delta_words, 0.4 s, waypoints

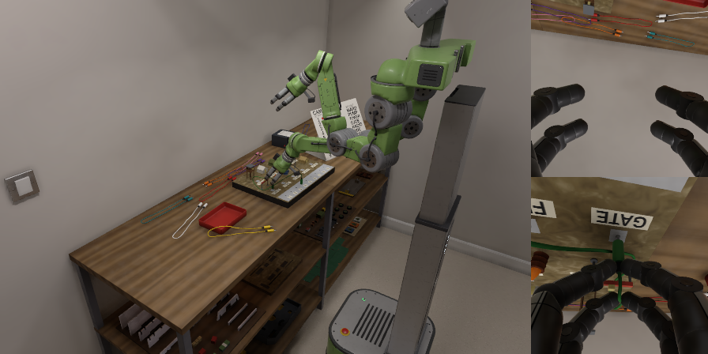R 22 831 1555, -49 84 22, -42 -1 -91, 2, tips 19 -9 146, 18 9 146, -18 8 148, -18 -7 148. L 52 447 1504, -65 71 28, -41 -1 -91, 60, tips 18 38 139, 18 -38 138, -18 -38 139, -18 38 139. Base. Camera 921, 0 47 89, 100 0 0

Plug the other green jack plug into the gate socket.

R right 1 down 11 away 1 close 2t500506498i500491497m500487495r500514494 L right 0 close 1t500500500i500500500m500499500r500501500 B500500500
